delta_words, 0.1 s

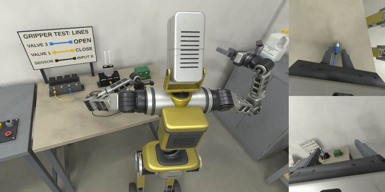R 462 409 837, -55 7 83, 82 24 53, 110. L 70 833 840, 38 92 -4, -10 0 -100, 30. Base. Camera 860, 5 68 73, 100 -7 0

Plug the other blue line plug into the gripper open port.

L right 4 down 9 tipaway 0 B500500500
